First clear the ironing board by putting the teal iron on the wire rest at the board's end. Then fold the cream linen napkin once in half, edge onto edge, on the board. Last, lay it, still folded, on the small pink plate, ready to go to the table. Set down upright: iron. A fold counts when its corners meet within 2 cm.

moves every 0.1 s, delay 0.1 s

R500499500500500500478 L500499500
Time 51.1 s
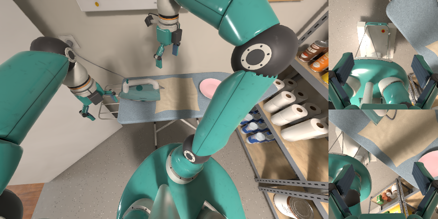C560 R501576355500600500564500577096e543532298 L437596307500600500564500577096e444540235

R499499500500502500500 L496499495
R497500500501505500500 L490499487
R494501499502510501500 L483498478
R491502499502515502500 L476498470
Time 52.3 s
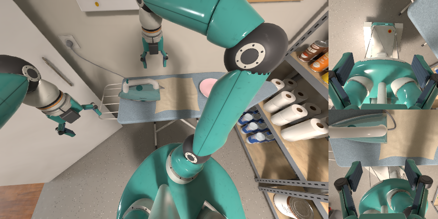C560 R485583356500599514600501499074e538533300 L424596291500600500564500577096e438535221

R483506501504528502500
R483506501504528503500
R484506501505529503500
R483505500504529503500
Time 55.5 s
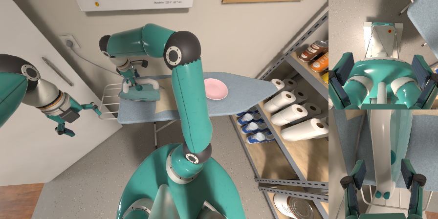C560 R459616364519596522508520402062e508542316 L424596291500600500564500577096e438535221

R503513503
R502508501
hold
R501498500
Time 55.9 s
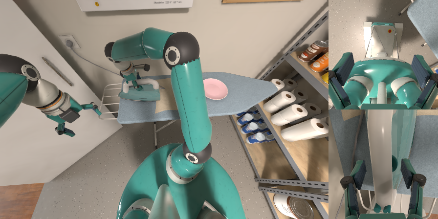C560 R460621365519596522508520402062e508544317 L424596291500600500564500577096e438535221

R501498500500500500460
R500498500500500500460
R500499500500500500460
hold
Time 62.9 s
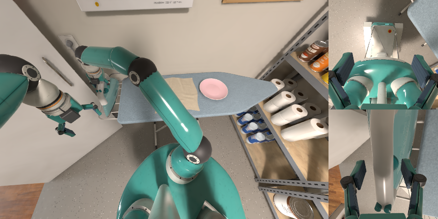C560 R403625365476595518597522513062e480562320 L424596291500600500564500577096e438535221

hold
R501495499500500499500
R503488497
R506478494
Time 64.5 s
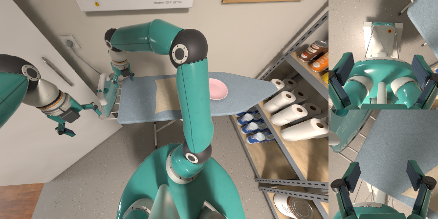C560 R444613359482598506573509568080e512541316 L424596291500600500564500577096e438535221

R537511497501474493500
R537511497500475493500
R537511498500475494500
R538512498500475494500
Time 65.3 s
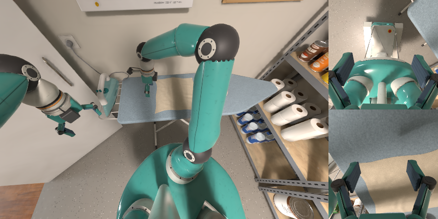C560 R479629357497600500509500600080e529538314 L424596291500600500564500577096e438535221

R531525498500491497500
R527523499500493498500
R521517499501495499500
R514510499501497499500
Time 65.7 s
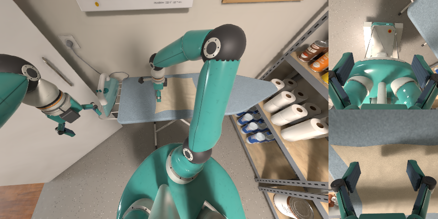C560 R491639356499600500497500600080e532539314 L424596291500600500564500577096e438535221

R506503499
hold
hold
R501507500
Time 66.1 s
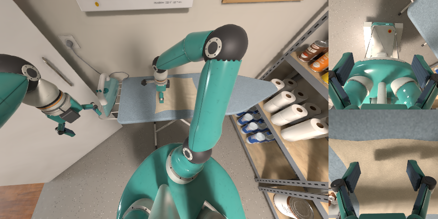C560 R493640356500600500496500600080e533539314 L424596291500600500564500577096e438535221

R502515500
R501517500
R501515500
R501511500
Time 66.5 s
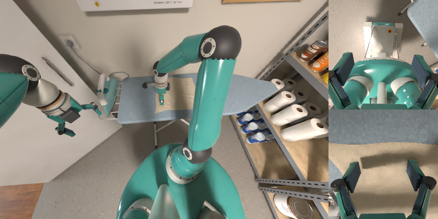C560 R493648356500600500496500600080e531541318 L424596291500600500564500577096e438535221

R500506500
R500504500
hold
hold
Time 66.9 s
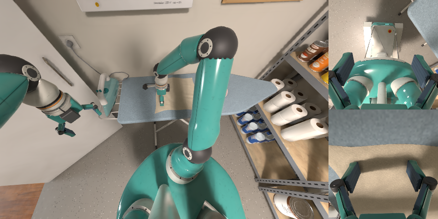C559 R493649357500600500496500600081e530542319 L424596292500600500564500577096e438535221

R495503499500500500503
R486503497
R476503494
R470502493
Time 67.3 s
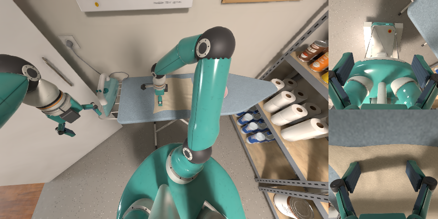C560 R488649355500600500496500600084e527542320 L424596291500600500564500577096e438535221

R468500493
R467501492500500500497
R467501492
R467501492499500500509
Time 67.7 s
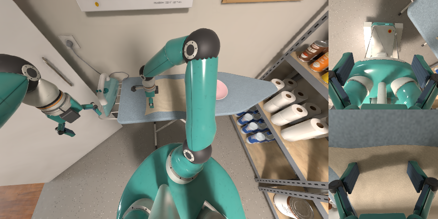C560 R475649353501600501496499600084e521543321 L424596291500600500564500577096e438535221

R467502491
R467502491
R467502492
R467502492
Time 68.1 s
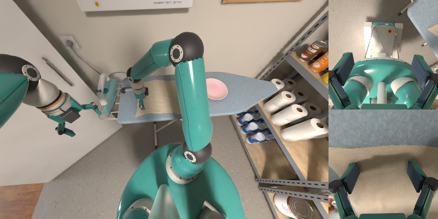C560 R460649349501600500496500600084e510547322 L424596291500600500564500577096e438535221

R469502492
R474502493
R482502495
hold
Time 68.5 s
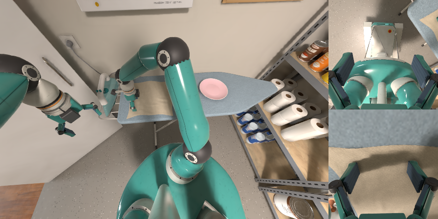C560 R450649347501600500496500600084e503549322 L424596291500600500564500577096e438535221

hold
R499502499
hold
R499497499500500500511 L501503502500498499460
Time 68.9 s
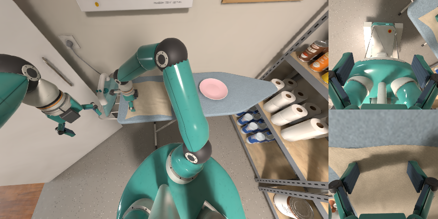C560 R449649347500600500496500600084e502549322 L424596291500600500564500577096e438535221

R499487499 L503509505500496498460
R504475498 L506519509499492497460
R514466495 L511529514499487496460
R526469491500499501500 L513535518499484494460
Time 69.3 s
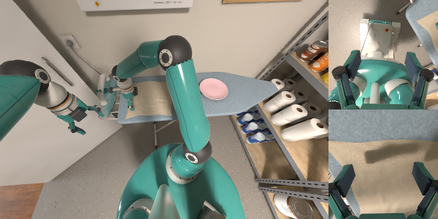C560 R450642346500600501497499600096e505547320 L426603295504600499556499583070e438537224

R538480487501499500500 L514538520500483493460
R546489484501500500500 L515539522500482493474
R547491484501500500500 L516537523499482493500
R548493484501500499500 L517533524500483493500
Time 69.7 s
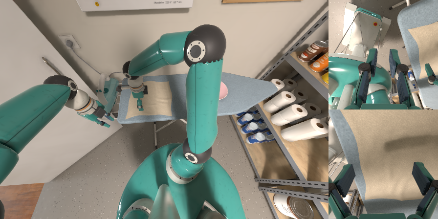C560 R470633339499600502496497600096e525536310 L433622305516599500529496596022e435544237

R548496484501500499500 L516529525500483494500
R546499484501500500460 L516525525500484494500
R543503485501500500460 L517521526500485494500
R540507486501500499460 L515517523500487495500
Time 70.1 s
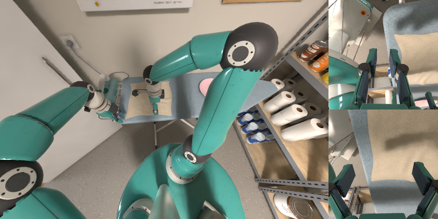C560 R488633333499600504496496600096e537533302 L440633315523597503507495600022e435550245

R538510487 L510511516500491497500
R532511489500500499460 L506505509501495498500
R524509491500500499460 L503501503501498499500
R515505495500500499460
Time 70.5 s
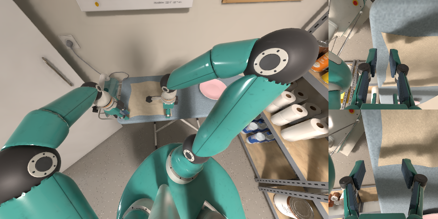C560 R503638328499600505496495600057e547532294 L444638322527596506494495600022e436556252

R506501498500500500472 L500499500
hold
hold
R500499500
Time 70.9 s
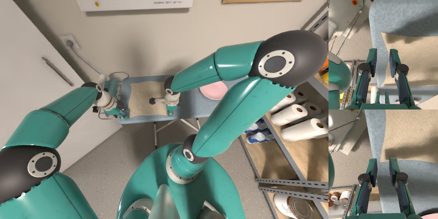C560 R506639327499600505496495600021e548532292 L444638322527596506494495600022e436556252

hold
hold
R502506500501499496500 L500506501500499500500
R504512501501499491500 L500513502
R503514501500500491500 L499515502
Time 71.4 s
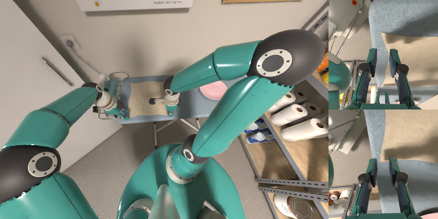C560 R506640327502600506495495600021e547532294 L444639322527596507494495600022e435556252

R502512501500500492500 L499513501
R502509499 L500509500
R501505499 L501506499
hold
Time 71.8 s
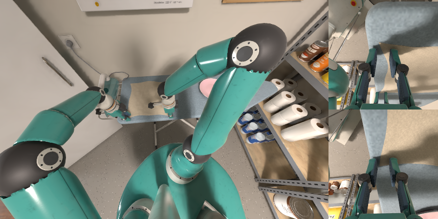C560 R507646327513599505494495600021e540533302 L444645322527596506493495600022e435559254

hold
hold
R500502502 L500502502
R500501504 L500502504
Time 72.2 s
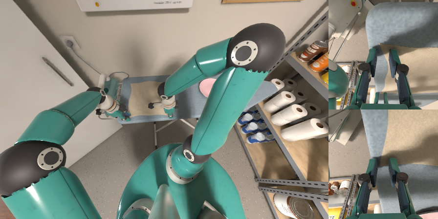C560 R507646327513599505494495600021e540533302 L443645323527596507493495600022e435559254

R500501507501500499478 L500502506500500500478
R500501508 L500502509
R500501508 L500501508
R500500506 L500501505
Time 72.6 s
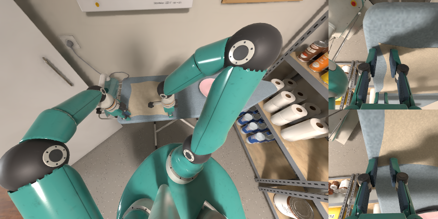C559 R507646329514599505494495600016e539534303 L443645325527596506493496600016e435561257

hold
hold
hold
hold
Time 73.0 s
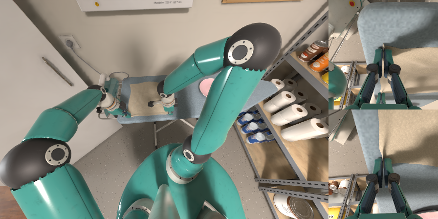C560 R507646330514599506494495600001e539534303 L443645325527596507493495600002e435561256

R501491495 L500492495
R501483490 L501484490
R501477486 L502476486
R501475485 L502474484
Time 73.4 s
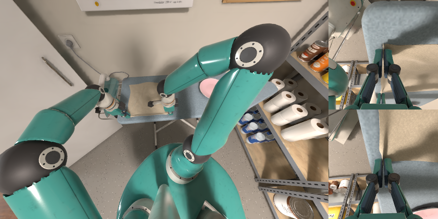C560 R507641327514599506494494600001e544532297 L443641322527596507493495600002e435556252

R501475484 L501474484
R501475482499500500500 L501474483
R502475480 L501474480501499500500
R502475478 L502474478
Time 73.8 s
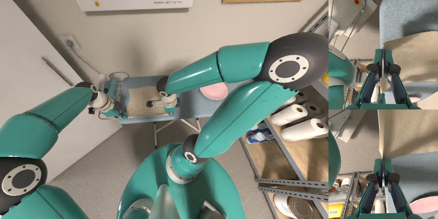C560 R507630319514599507494494600001e554532287 L444630315527596507493495600002e436547242

R502475477 L502474477
R502476478 L502476478500500499500
R501479481 L501479480501500499500
R501483485 L501483484
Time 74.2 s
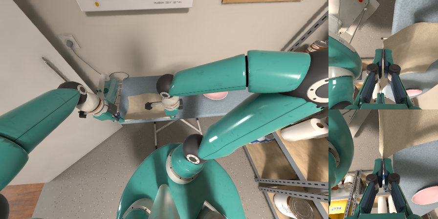C560 R508620310514599507493494600001e564536284 L444619305528596509492493599002e437540231

R500491492 L500490492
R500497498 L500497498
hold
hold
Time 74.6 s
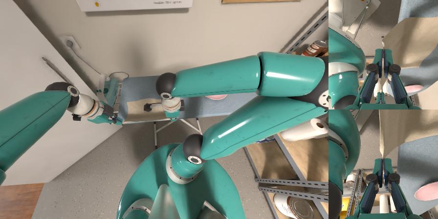C560 R508616307514599506494495600001e566536284 L445616302528596509492493599002e437539228

hold
hold
hold
R500499501 L500499501
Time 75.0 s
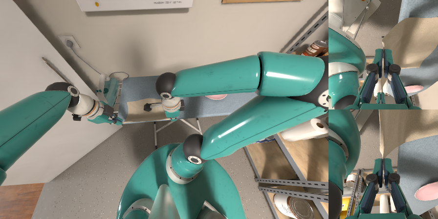C560 R508616307514599506494495600001e565536284 L444616302528596509492493599002e437539229

R499500509 L499499506502500500500
R498501519 L498501512503499500500
R497504527 L496505519504498500500
R496508532 L495508524506498501500
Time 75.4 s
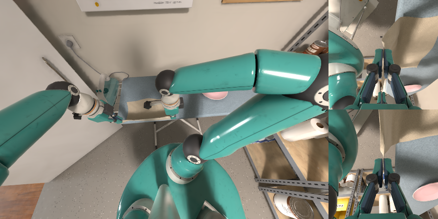C560 R507617313514599505494495600001e560534284 L444617306528595512491490599002e436540232

R496514531 L496513526505499501500
R497519529 L496518526504499500500
R497521528 L496521526504499500500
R497521528 L496521526505499500500
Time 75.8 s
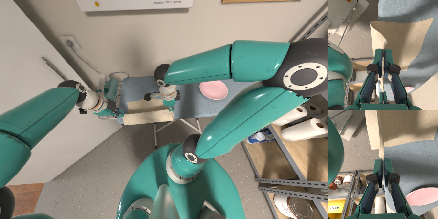C560 R506623325514599505494496600001e552532289 L442623316527595518490484598002e435545238

R497522527 L496522526505498500500
R498522526 L496522526504498500500
R497521527 L496521526504499501500
R497520526 L496520525504499501500
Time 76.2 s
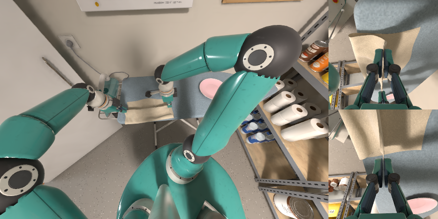C560 R505634337514599505494496600001e542533299 L440633328527593524488478597002e434552247

R498516521 L497515521504499500500
R498510517 L498510517503499500500
R499506514 L498506514
R500505513 L498505512502500500500
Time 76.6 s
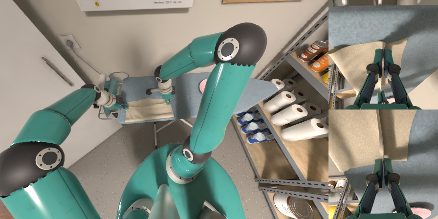C560 R503642348514599506494495600001e536536310 L439641338526592529487474596002e434562256

R499504512 L498504512502500500500
R499503511 L498503511
R500502506 L499501506
R501500502
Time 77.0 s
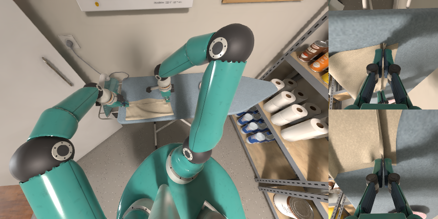C560 R503644352514599506494495600001e534538312 L438643343527591531487472595002e434565259

hold
hold
hold
R501499499500500500522 L500499500500499501522
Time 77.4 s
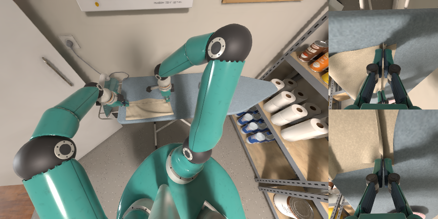C560 R503644353514599506494495600001e534538313 L438643343527591531487472595002e434565259

hold
hold
hold
hold
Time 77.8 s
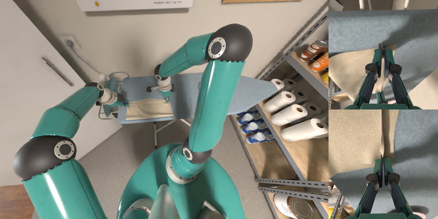C560 R503644353514599506494495600001e534538313 L438643344526592531486472595014e434565259

hold
hold
hold
hold
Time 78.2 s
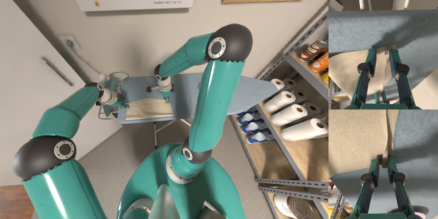C560 R503644353514599506494495600024e534538313 L438643343526592531486472595024e434565259

hold
hold
hold
R500497500 L500497499
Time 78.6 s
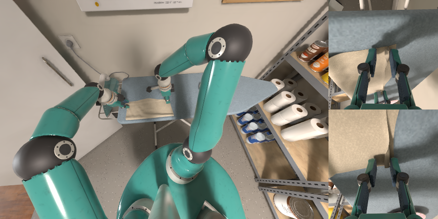C560 R503644353514599506494495600024e534538313 L438643343526592531486472595024e434565259

R500490500 L500489499
R500481500500500500508 L501480499
R500475499500501500500 L500474499
R501475498500503500500 L499470496500501500500
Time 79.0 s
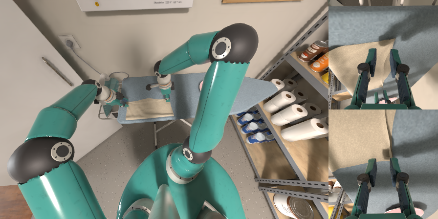C560 R503637353514599506494495600027e536536309 L438636343525592531486472595024e435562257

R501484497500508501500 L494467487499502501500
R502494496500514502500 L490465477498503502500
R503499495500520503500 L486464469498504503500
R503501493500525504500 L484464465497505504500
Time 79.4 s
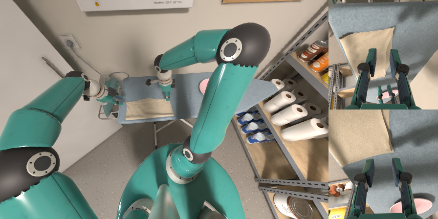C560 R503633351512599503515495599032e538535306 L434621334524593528491473596024e434553248

R503502491500529504500 L483467461496506504500
R503503491500532504500 L481472458495507505500
R503503491500534504500 L479476456495508506500
R503502491500534505500 L479479455495508506500
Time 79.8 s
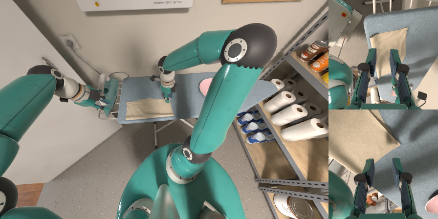C560 R504635348507600499554497584032e540535305 L426610318520596522501478597024e433546238

R503502490500534505500 L480480455495508506500
R503502490500533504500 L481481457495507505500
R503502491500531504500 L484485467496505504500
R502503492500529504500 L489490478497504503500
